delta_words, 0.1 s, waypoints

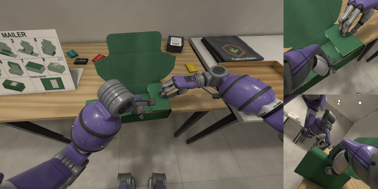R 110 397 275, -63 77 -7, -77 -64 -9, 30, tips 15 24 124, 24 69 125, 6 70 125, -10 41 63. L -3 421 186, 23 93 -28, -1 -29 -96, 0, tips 17 -39 124, 26 -52 126, 9 -52 125, -10 -43 56. Base. Head 0 55. Camera 1261, 0 82 57, 100 0 0

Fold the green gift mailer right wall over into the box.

R up 8 away 1 tipaway 0 close 3t500501500i500500500r500500500 L right 1 near 1 tipaway 0 open 1t501466482i496512496m497512494r500500500 B500500500 E501499
